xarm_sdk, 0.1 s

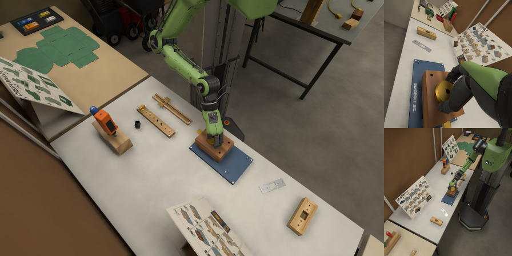R 313 -264 102, 0 0 -100, 96 -27 0, 60, tips 15 9 124, 24 84 125, 6 85 125, -10 43 56. Base. Camera 633 -543 806, -48 26 -84, 47 88 1
arm.set_servo_cartesian([313.2, -264.0, 101.8, 180.0, -0.3, 74.4])
arm.set_gripper_position(530)
arm.move_thumb(15.2, 9.4, 124.4)
arm.move_index(24.0, 83.9, 125.2)
arm.move_middle(6.1, 84.7, 125.4)
arm.move_ring(-9.8, 43.1, 55.7)
base.move(0.0, 0.0, 0.0)

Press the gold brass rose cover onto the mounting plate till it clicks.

arm.set_servo_cartesian([313.0, -263.9, 100.1, 180.0, -0.3, 74.7])
arm.set_gripper_position(400)
arm.move_thumb(16.2, 27.2, 123.2)
arm.move_index(22.9, 74.7, 125.3)
arm.move_middle(6.3, 75.6, 124.0)
arm.move_ring(-9.8, 42.8, 56.0)
base.move(0.1, 0.0, 0.0)
